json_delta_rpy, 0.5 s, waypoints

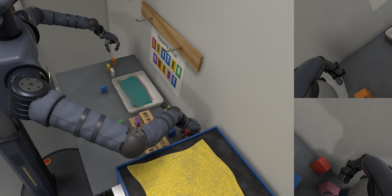R 661 -287 80, 2 -17 -99, 99 12 0, 31, tips 15 24 124, 24 69 125, 6 70 125, -10 40 66, -22 39 60. L 522 475 121, 0 0 -100, -100 -5 0, 32, tips 15 -23 124, 24 -71 125, 6 -71 126, -10 -40 66, -21 -39 59. Base. Camera 179 -794 1011, 30 63 -72, 92 -40 4

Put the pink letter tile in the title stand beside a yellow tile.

{"right": {"position": {"x": 2.5, "y": -3.0, "z": -31.3}, "rotation": {"roll": -0.2, "pitch": -0.2, "yaw": -0.8}, "thumb": {"thumb_x": 0.2, "thumb_y": -0.1, "thumb_z": 0.0}, "index": {"index_x": 0.0, "index_y": 0.1, "index_z": 0.0}, "middle": {"middle_x": 0.0, "middle_y": 0.1, "middle_z": 0.0}, "ring": {"ring_x": 0.0, "ring_y": 0.0, "ring_z": 0.2}, "little": {"little_x": 0.7, "little_y": 0.5, "little_z": 0.2}}, "left": {"position": {"x": -0.1, "y": -0.2, "z": -0.1}, "grip": 0.33, "thumb": {"thumb_x": 0.1, "thumb_y": 0.0, "thumb_z": 0.0}, "index": {"index_x": 0.0, "index_y": 0.1, "index_z": -0.4}, "middle": {"middle_x": 0.0, "middle_y": -0.1, "middle_z": 0.0}, "ring": {"ring_x": 0.0, "ring_y": -0.1, "ring_z": -0.3}, "little": {"little_x": 0.2, "little_y": 0.0, "little_z": 0.0}}, "base": {"forward": 0.1, "left": 0.0, "turn_left": 0.0}}
